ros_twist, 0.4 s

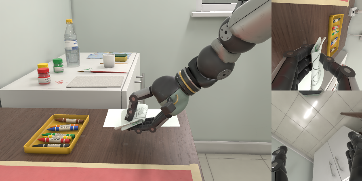R 557 51 1006, 0 0 -100, 0 100 0, 126, tips 0 -75 145, 23 74 147, 0 74 147, -23 74 147. L 492 678 820, 64 44 -64, 52 36 77, 0, tips 0 12 145, 23 -5 146, 0 -6 146, -23 -6 146. Camera 13 1084 1088, 73 -62 -29, -65 -76 -1

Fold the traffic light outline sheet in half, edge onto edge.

right_twist: {linear: {x: 0.000, y: -0.001, z: 0.000}, angular: {x: 0.00, y: 0.00, z: 0.00}}
right_gripper: {position: 0.126}
right_thumb: {thumb_x: 0.000, thumb_y: 0.000, thumb_z: 0.000}
right_index: {index_x: 0.000, index_y: 0.000, index_z: 0.000}
right_middle: {middle_x: 0.000, middle_y: 0.000, middle_z: 0.000}
right_ring: {ring_x: 0.000, ring_y: 0.000, ring_z: 0.000}
left_twist: {linear: {x: -0.031, y: -0.020, z: -0.059}, angular: {x: -0.03, y: 0.04, z: 0.01}}
left_gripper: {position: 0.000}
left_thumb: {thumb_x: 0.000, thumb_y: 0.000, thumb_z: 0.000}
left_index: {index_x: 0.000, index_y: 0.000, index_z: 0.000}
left_middle: {middle_x: 0.000, middle_y: 0.000, middle_z: 0.000}
left_ring: {ring_x: 0.000, ring_y: 0.000, ring_z: 0.000}
